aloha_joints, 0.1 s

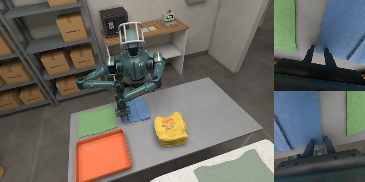R joints 95 43 -95 132 -88 86 -105, 316 -128 823, 0 0 -100, 23 -97 0, 34. L joints 95 -8 -99 59 -87 84 -100, 511 -95 823, 10 4 -99, -23 97 1, 34. Torso joints 256. Base. Camera 1266 86 1818, -74 -6 -68, 0 100 -9
[1.661, -0.146, -1.725, 1.031, -1.518, 1.466, -1.737, 0.31, 1.653, 0.755, -1.657, 2.303, -1.543, 1.508, -1.825, 0.31, 0.256, 0.000, 0.000, 0.000]

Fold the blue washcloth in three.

[1.658, -0.146, -1.725, 1.030, -1.518, 1.464, -1.738, 0.31, 1.650, 0.760, -1.658, 2.313, -1.556, 1.501, -1.819, 0.31, 0.256, 0.000, 0.000, 0.000]
